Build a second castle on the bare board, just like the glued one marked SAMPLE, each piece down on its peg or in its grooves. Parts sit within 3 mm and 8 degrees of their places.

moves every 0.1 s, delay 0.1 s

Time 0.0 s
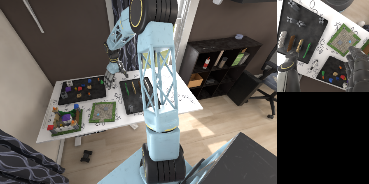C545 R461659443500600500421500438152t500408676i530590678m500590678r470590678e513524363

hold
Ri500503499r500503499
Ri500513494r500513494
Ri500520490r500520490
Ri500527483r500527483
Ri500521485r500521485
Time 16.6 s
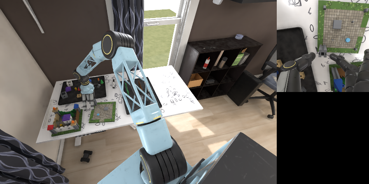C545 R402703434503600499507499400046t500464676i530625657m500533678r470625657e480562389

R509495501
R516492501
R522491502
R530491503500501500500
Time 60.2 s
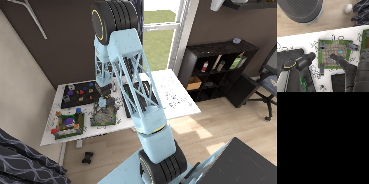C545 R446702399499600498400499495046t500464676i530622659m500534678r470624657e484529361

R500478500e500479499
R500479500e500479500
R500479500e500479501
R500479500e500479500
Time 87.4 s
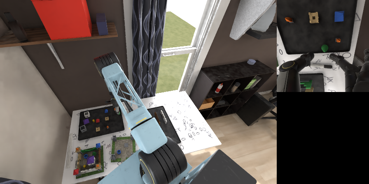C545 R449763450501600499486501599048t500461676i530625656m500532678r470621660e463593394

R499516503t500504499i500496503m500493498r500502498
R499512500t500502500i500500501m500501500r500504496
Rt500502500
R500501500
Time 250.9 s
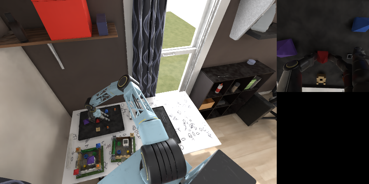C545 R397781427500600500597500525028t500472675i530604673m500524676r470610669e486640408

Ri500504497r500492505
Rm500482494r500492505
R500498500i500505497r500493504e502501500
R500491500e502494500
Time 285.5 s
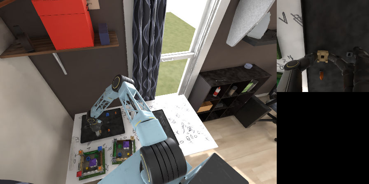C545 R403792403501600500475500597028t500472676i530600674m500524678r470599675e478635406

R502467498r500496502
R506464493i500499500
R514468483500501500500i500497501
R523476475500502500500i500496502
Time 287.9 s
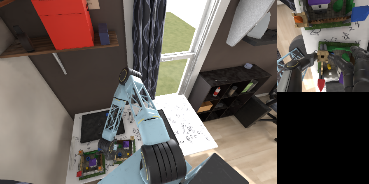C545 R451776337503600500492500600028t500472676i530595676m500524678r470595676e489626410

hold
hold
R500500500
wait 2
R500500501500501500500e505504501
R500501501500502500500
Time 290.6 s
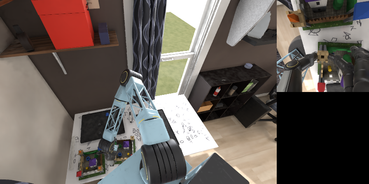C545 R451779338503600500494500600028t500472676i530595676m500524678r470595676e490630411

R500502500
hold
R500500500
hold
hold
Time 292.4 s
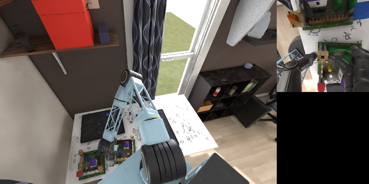C545 R451779338503600500494500600039t500467676i530599675m500530678r470599675e490630411

Ri500518487r500514490
Rr500512491
Ri500508493r500511491
R500497500i500505495r500508493
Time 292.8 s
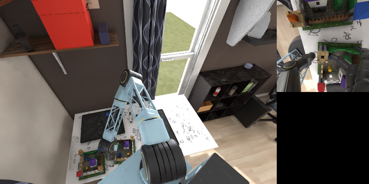C545 R451779338503600500494500600047t500464676i530620661m500534678r470618662e490630411

R500493500i500504497
R500489500
R500485500
R500484500r500501500
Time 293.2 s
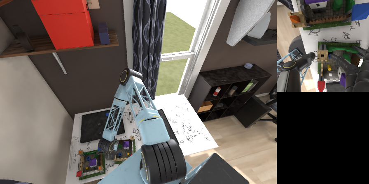C545 R451775338503600500494500600047t500464676i530625657m500534678r470624657e490625411

R500486500e503487501
R500492499
R500497500
hold
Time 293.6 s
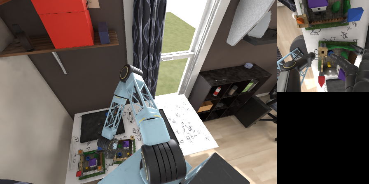C545 R451769338502600500494500600047t500464676i530625657m500534678r470625657e491620411

hold
R497498503
R494496508
R491496515
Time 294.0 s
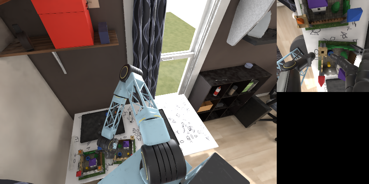C545 R450769339502600500494500600047t500464676i530625657m500534678r470625657e490618411

R489496521
R486496528500499500500e502482499
R485498535500498500500t500501500m500499500
R485499541500497500500t500503499i500499501m500496499r500499501
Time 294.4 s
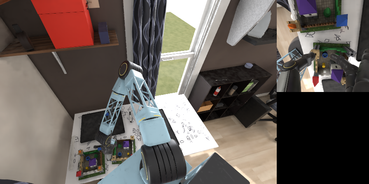C545 R445767349503600500493500600047t500464676i530625657m500534678r470625657e491611410

R484500544500497501500t500501500i500500499m500499500r500500499e502482498
R484500545500496501500t500501500m500498500
R485500545500495500500t500505499i500498501m500493499r500498501e501488498
R485501545500495500500t500502500i500503497m500498500r500503497
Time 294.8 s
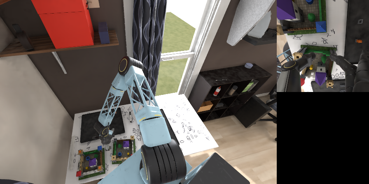C545 R438767368502600500487500599043t500465676i530621661m500532678r470621661e490603409

R485503545500495501500m500499500
R485504546501495501500t500505499i500504496m500494499r500504496e503502502
R486507545501495501500t500502501i500505495m500498501r500505495
R487509545501496501500t500504501m500497501
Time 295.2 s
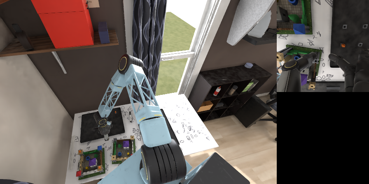C545 R432769387502600500479501598034t500469675i530619662m500526677r470619662e492605410

R488512544500496500500t500503501
R489515539t500503499i500505495m500495499r500505495
R492520530501499501500t500501500i500506495m500499500r500506495
R495523519t500501500
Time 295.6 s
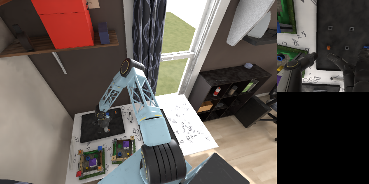C545 R426775405502600499475501597028t500472676i530619662m500523678r470619662e493614411

R498523509
R500518502m500501500
R501512500
hold
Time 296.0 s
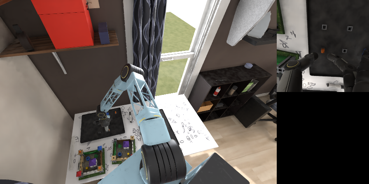C545 R426784409501600500475500597028t500473676i530624657m500524678r470624657e492621411

R500502500
R499500500500499500500
hold
hold
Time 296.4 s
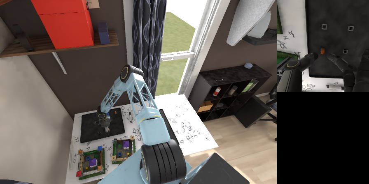C545 R426785409501600500474500597029t500473676i530624657m500525678r470624657e492621411

hold
R501502500t500501500m500499500
R501506500t500504499i500499501m500494498r500499501
R501511500t500502500i500500499m500498500r500500499
R501513500t500504499i500499500m500495499r500499500
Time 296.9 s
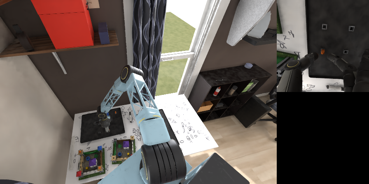C545 R426787409501600500474500597024t500474675i530624658m500522677r470624658e491623411

R501514500500501500500t500500501i500501499m500501501r500501499
R501513500t500502499i500503497m500497499r500503497
R500510500t500499501i500505496m500502501r500505496
R500507500i500505496r500505496
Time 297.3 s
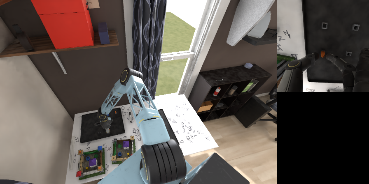C545 R426793409501600500475500597021t500476675i530620661m500520677r470620661e491628411

hold
hold
Rt500502500i500501499m500499500r500501499
R500500500t500503499m500497499
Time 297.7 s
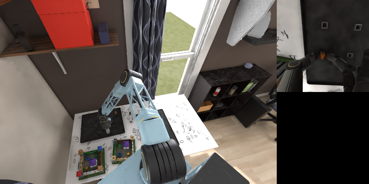C545 R426794409501600500475500597023t500475676i530625657m500522678r470625657e490629411

Rt500506498i500497503m500492497r500497503
Rt500501500i500499500m500500501r500499500
Rt500503499i500498501m500497499r500498501
Rt500500501i500501499m500502502r500501499
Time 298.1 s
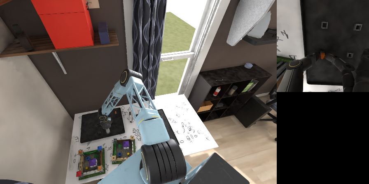C545 R426794409501600500475500597016t500478675i530621661m500518677r470621661e490629411

Rt500503501m500498501
Rt500504501m500497501
Rt500505500m500495500
Rt500506500m500494500
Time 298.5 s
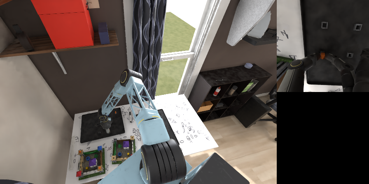C545 R426794409501600500475500597011t500482676i530622659m500516678r470622659e490629411

Rt500502499m500496499
Rt500506497i500499500m500490495r500499500
Rt500510495i500496504m500483492r500496504
Rt500511495i500493506m500483492r500493506
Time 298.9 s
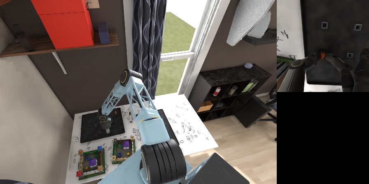C545 R426794409501600500475500597008t500483676i530619662m500514678r470619662e490629411

Rt500511495i500493505m500482492r500493505
R500499500t500511496i500493505r500493505
R500495500i500493505r500493505
R500490500i500492505r500492505
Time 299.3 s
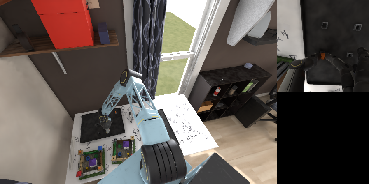C545 R426793409501600500475500597007t500484675i530611668m500514678r470611668e491628411

R500483500
R500477500
R500470499i500496502r500496502
R501466495
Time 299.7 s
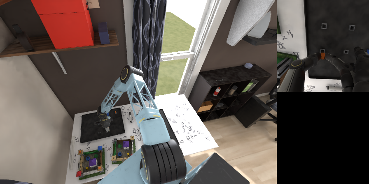C545 R426784409501600500475500597007t500484675i530604672m500514678r470604672e492620411

R504466485500501500500i500496502r500496502
R508470474500502500500i500496502r500496502e503469497
R510478465500503499500
R511484460500503499500i500497501r500497501
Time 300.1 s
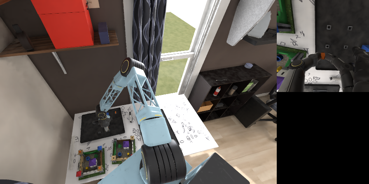C545 R429770399501600501477499597007t500484675i530599675m500514678r470599675e493605410

R512487458500504499500e495483496
R513488457500504500500i500497501r500497501
R513489458500504500500
R514490457500504499500e498494498
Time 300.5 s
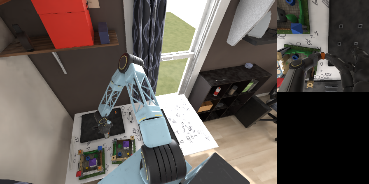C545 R434765381501600502483498599007t500484675i530596676m500514678r470596676e490599408

R515493457500504499500
R516497457500504500500
R516499457500504500500e500512503
R516499457500504499500
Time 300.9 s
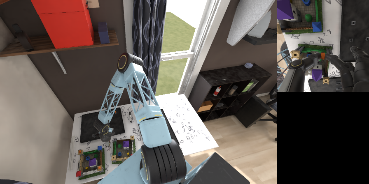C545 R441763362501600503489497599007t500484675i530596676m500514678r470596676e491601409

R516499457500503499500e499518503
R516499458500502500500
R515501461500502500500
R513504466e494523502
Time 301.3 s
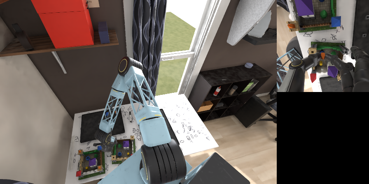C545 R448762344501600503493497600007t500484675i530596676m500514678r470596676e489609409

R509511476
R506516486
R503515494
R501510499
